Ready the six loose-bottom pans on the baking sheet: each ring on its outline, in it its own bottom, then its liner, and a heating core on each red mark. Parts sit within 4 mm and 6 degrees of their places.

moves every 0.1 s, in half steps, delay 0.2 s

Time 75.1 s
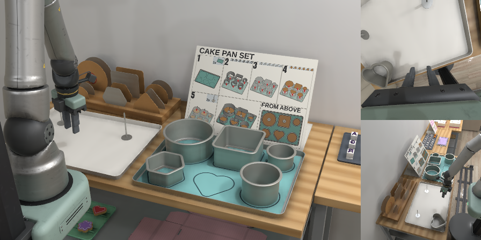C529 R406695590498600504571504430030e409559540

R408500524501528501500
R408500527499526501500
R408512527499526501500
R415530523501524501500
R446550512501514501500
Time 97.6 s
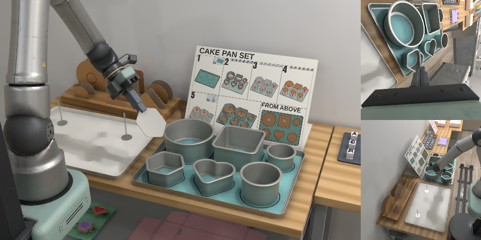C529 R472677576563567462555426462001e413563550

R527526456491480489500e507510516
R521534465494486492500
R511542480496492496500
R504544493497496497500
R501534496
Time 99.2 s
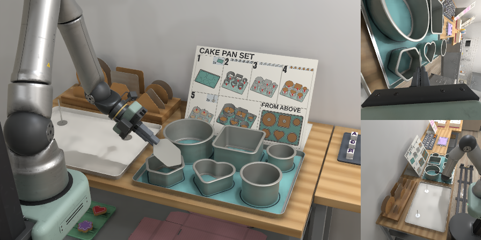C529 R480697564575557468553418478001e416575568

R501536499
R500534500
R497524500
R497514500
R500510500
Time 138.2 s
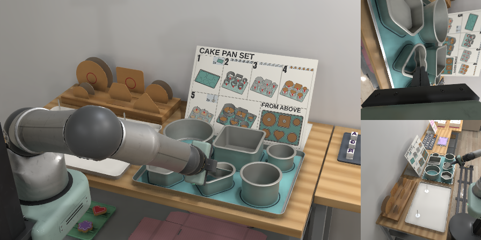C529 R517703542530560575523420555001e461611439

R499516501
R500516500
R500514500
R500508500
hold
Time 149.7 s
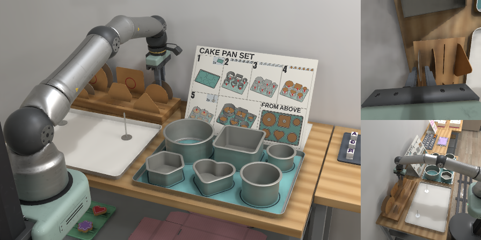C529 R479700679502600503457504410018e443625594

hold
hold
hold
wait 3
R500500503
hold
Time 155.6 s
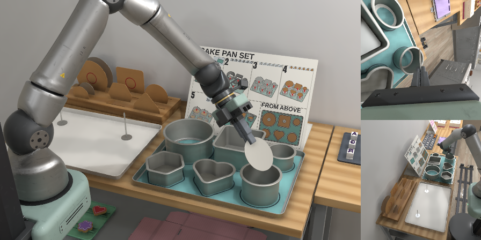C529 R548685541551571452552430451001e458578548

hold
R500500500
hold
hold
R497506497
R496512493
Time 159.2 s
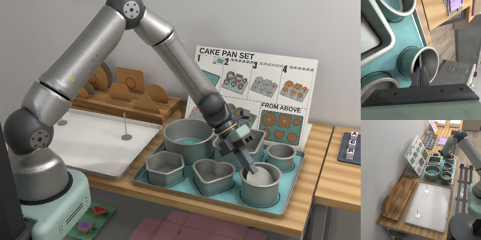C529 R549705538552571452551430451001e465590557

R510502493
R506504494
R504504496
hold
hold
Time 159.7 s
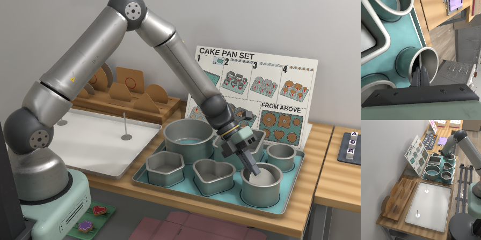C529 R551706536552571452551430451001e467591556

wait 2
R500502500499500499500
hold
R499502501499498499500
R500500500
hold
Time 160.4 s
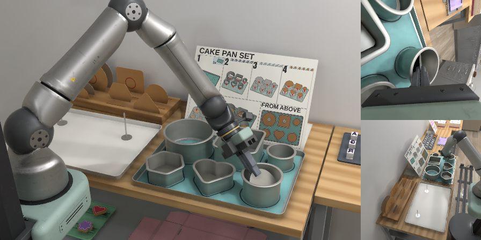C529 R551706536552570452551429452001e466592557

hold
R501498501500500500514
R503498500500500500507
hold
hold
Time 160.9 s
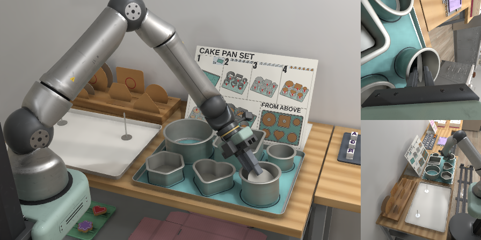C529 R551706536553570452551429452006e466592557

R500500500503500503500
R499500501506500506503
R499500501509500511500
R497504503514500517503
R499504501518500518500
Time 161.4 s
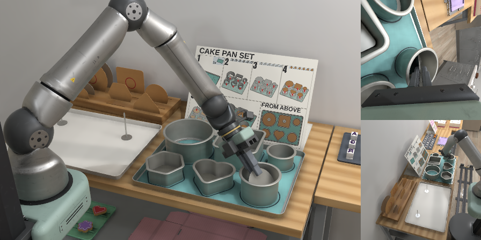C529 R551706537548576456556435448010e468590553

R499502501518500518500
R499502501517500517500
R500502500516500515503
R499500501513500513500
R497496503509500508500
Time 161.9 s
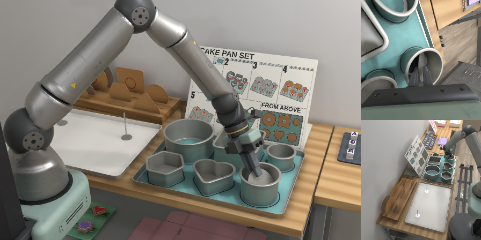C529 R551707537535588469565453439013e474586536

R493486504
R492480503
R492476506501500501500
R494476506501500504504
R496468504506500506500
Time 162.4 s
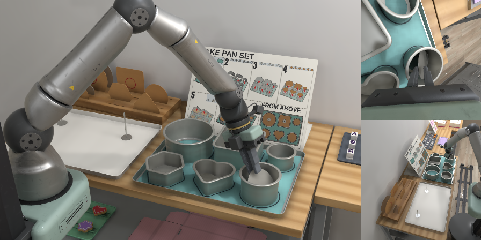C529 R549703538532590472566457438013e473583531

R496458504509500508503
R493454504510500510500
R494458506510500510500
R496470504506500508500
R497484503503500506500
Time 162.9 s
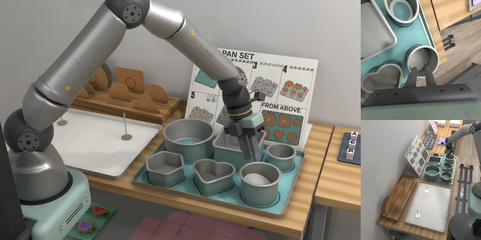C529 R547692540525594478569467435020e470578523

R500494503503500503500
R501498499501500501505
R500500500500500500500
R500500503500500500497
R500500500
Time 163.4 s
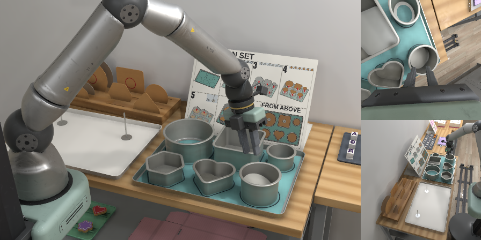C529 R547690540522595480570470435025e470577521

hold
hold
hold
R506506500504502501497
R511512500507504504490
R518518498511504508500
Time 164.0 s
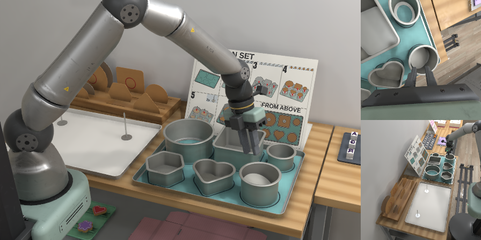C529 R547690540522596480570470435019e470578521

R527522498516506513495
R534530497517508514500
R535534501520506514495
R531534503518506513500
R524534501514506508500
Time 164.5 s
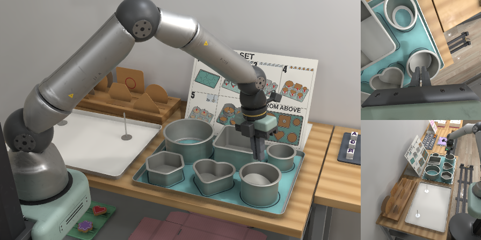C529 R555697540510599494568489427000e481588513

R513538501507502504500
R506540500503500503500
R504540501
R504540501e516526496
R503536503
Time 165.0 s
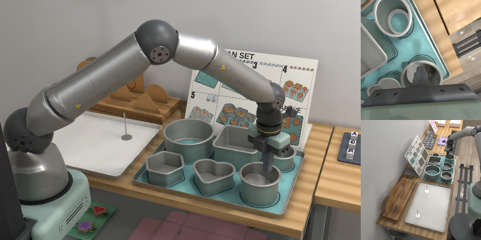C529 R559708540504600501566498425000e488598511

R501532501
R501522501
R500514500
R500508500
R500508500
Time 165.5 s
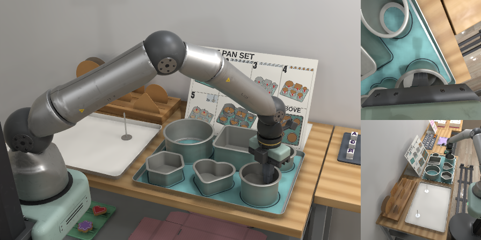C529 R559715540504600501566498425000e491602511

R500510500
R501510499
R501510499
hold
hold
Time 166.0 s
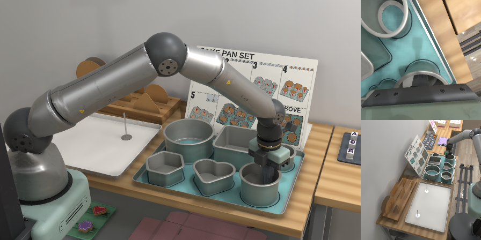C529 R559716540504600501566498425000e491603511

R499498499
R497488497
R496480499501496499500
R496476499501492499500
R494484500500484500500
R493492501500476500500
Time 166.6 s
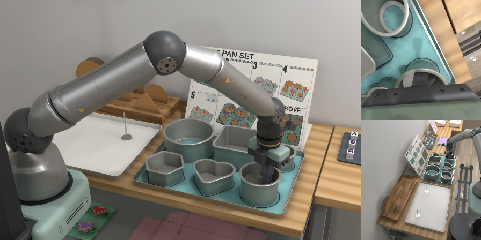C529 R559713540505600502568498427000e489600510

R493494501500470500500
R493494501500466500500
R492496503500466500500
R490496501500466500500
R492496500500466500500
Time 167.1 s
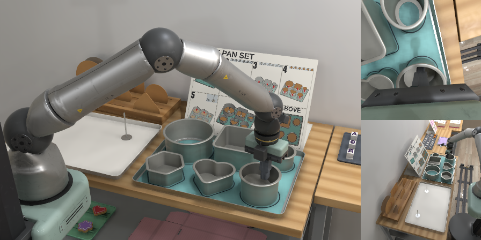C529 R556711541504600503586498450000e489599507

R493496501500466500500
R493496501500466500500
R493494501500466500500
R493494501500466500500
R490496501500468500500
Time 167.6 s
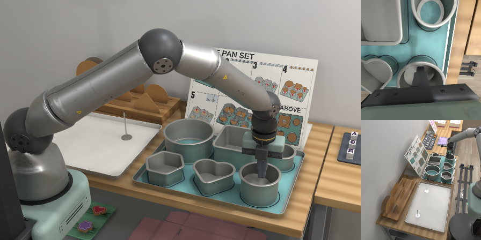C529 R554709541503600504598498481000e488598504

R489500500500468500500
R492500500500466500500
R492502500500466500500e501506484
R490502499500466500500
R493500499500466500500
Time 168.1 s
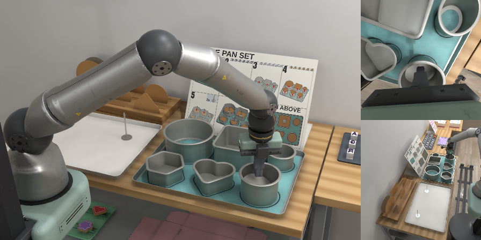C529 R551709541502600505599497511000e488598500

R493500501500466500500
R492502497500466500500
R492502497500466500500
R493500499500466500500
R493500499500468500500
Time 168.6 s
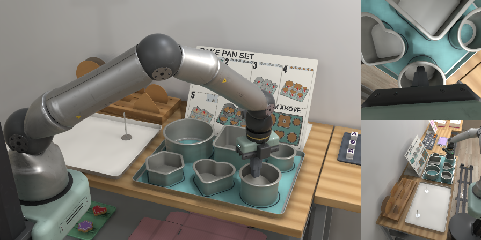C529 R549709541500600505590497543000e488599497

R493500499500470500500
R493500499500472500500
R493500499500478500500
R496500499500484500500
R497504500500488500500
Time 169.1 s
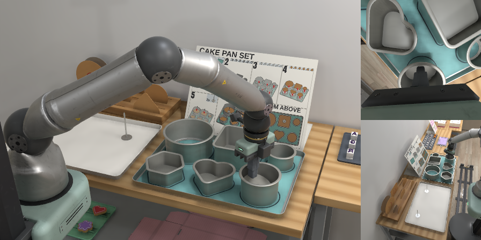C529 R546709540499600505573497568000e488599495

R497506500500492500500
R499508499
R500508500e506508494
R499508501
R496504501
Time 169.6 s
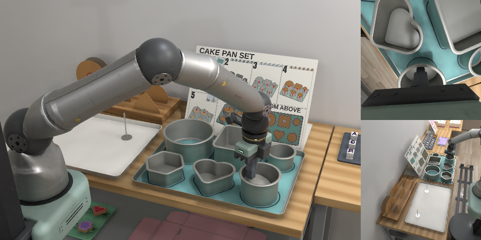C529 R546711540499600505568497573000e489601494

R496504504
R497504503
R497504503
R496506504
hold
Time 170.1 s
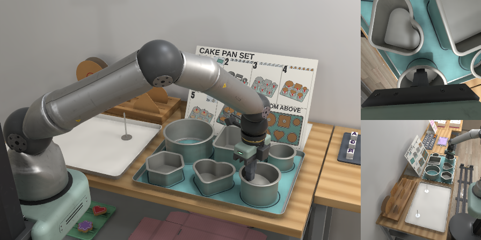C529 R545711540499600505569497573000e489601494

hold
hold
hold
hold
hold
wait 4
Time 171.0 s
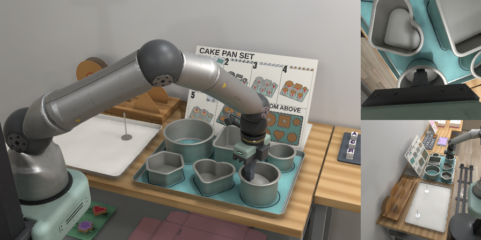C529 R545712540499600505569497573000e489601494

hold
hold
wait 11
R499506501
hold
R499510501
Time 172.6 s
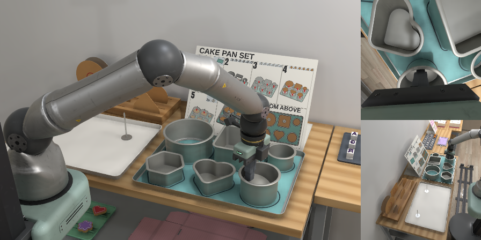C529 R545712541499600505569497573000e489601494

R497510503
R499512501
hold
R499512501
R499514501
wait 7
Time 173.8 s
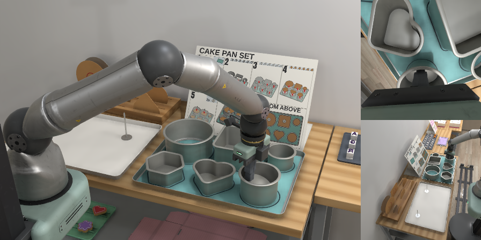C529 R545712541499600505569497573000e489602494

hold
hold
hold
hold
hold
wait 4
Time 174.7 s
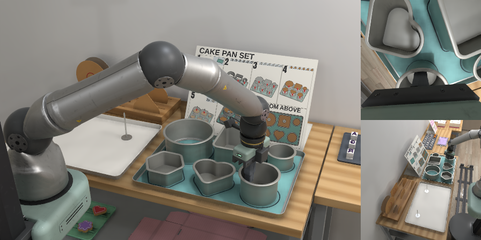C529 R545714541499600505569497573000e489602494

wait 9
R501488499
R503472497
R504454496
R506442497
R500440503500504500500
R492442511497510500500
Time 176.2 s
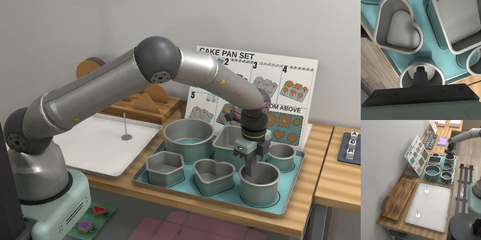C529 R546704540499600505569497573000e486597493

R480456526494520500500
R472470540494528500500
R468476544493532499500
R466478543493534499500
R465478544493534499500e483478537
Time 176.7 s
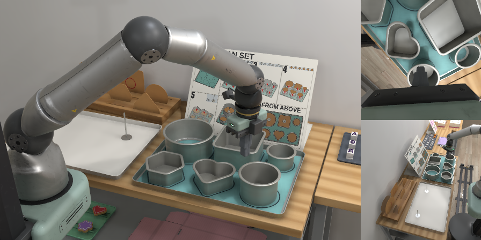C529 R540693548500600501582500557000e480587501

R463478543493534499500
R462476544493534499500
R463474545493534499500
R465476544494534500500
R463476543493534501500
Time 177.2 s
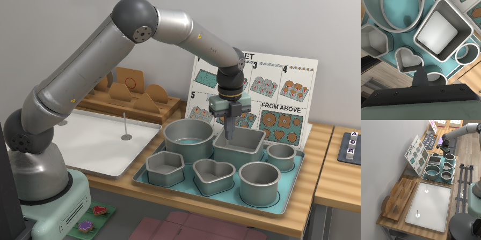C529 R530686560501600494596501527000e474581512

R461476545492534500500
R459476547493534499500
R456478547494534500500
R454480547493534501500
R448484555494534503500
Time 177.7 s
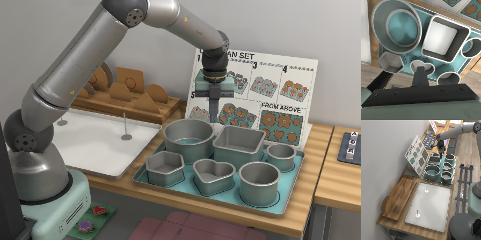C529 R518679574498599487599501490000e468577522

R442486558494534503500
R439488558494534503500e487500533
R435488560496534504500
R430490560494534506500
R425490564494534506500
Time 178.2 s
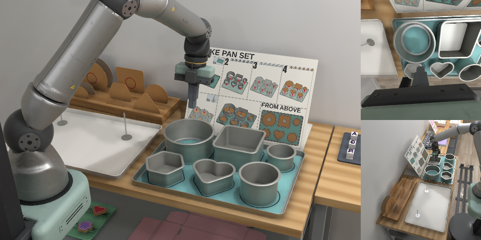C529 R503676589491598484592502461000e464576532

R425490567496534507500
R430490565496534507500
R432490568497534506500
R438490563497530506500
R462494536499518504500e499506516
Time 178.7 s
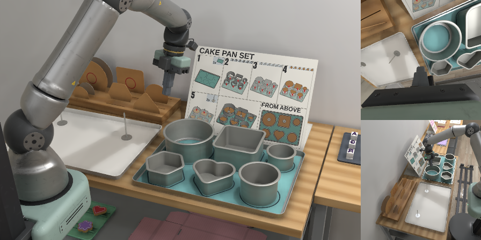C529 R481673609479597484572504431000e459576543

R489498511499506501500
R500500500
hold
hold
hold
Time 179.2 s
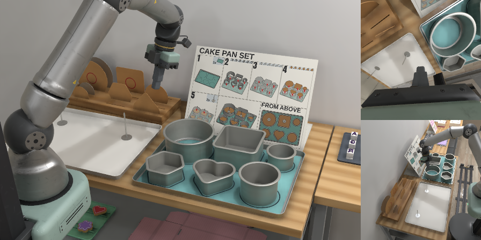C529 R478672612477596484568504427000e459577545

R466502528500514503500
R434504558497530506500
R423498570494534506500
R427490568494534506500
R425490570497534506500
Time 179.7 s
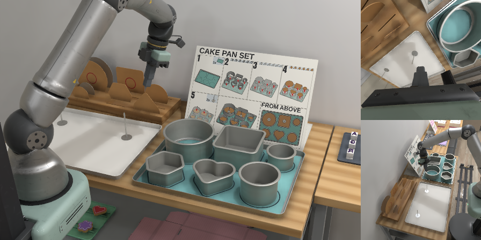C529 R464672624471595487551504414000e456578551

R425496572497534506500
R428502570497534506500e486516534
R432506568499534507514
R437510572501534507507
R437516578501534507494
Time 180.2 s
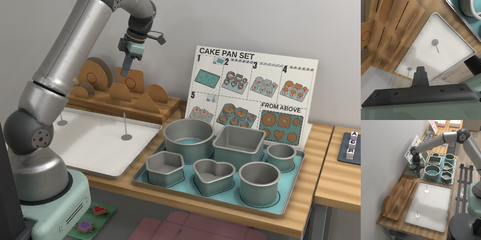C529 R445672643462593496520504402012e451582561

R435522577500534506500
R434526572501532507504
R432530571503532506500
R437532572503534506503
R437530575503534506500
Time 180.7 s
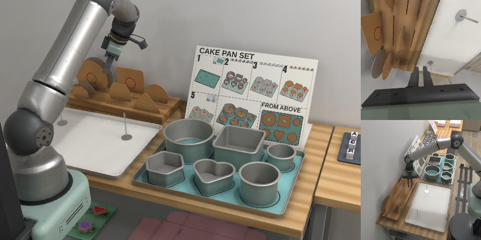C529 R428678662458590508491504400011e444589573

R440526575503532506504
R442528575503532506500
R448536572503530506500
R462544564503522506500
R475550554503514503500
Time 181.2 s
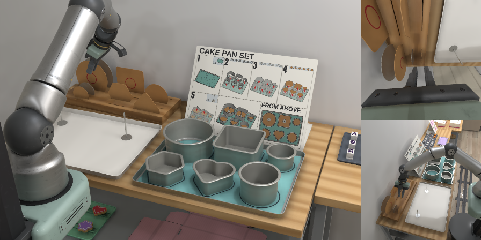C529 R410688684457587523459504409018e434599585

R490550541
R499546527
R503536514e506534514
R500528508
R500524503
